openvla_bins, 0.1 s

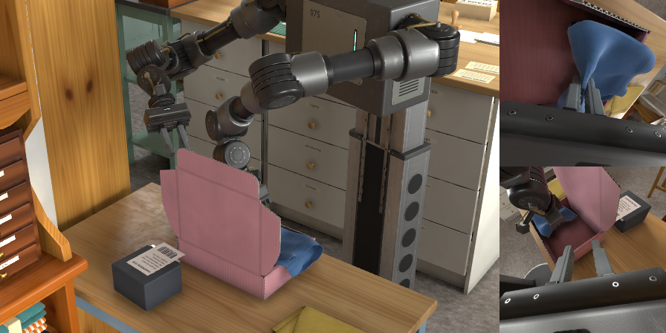R -178 -43 1933, 35 86 -38, -91 20 -37, 30. L 23 168 1860, 32 94 14, 73 -16 -66, 8. Base. Camera 1109, 0 -88 -47

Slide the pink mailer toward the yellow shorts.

128 128 128 128 128 128 69 127 131 131 129 128 130 12 128 128 128
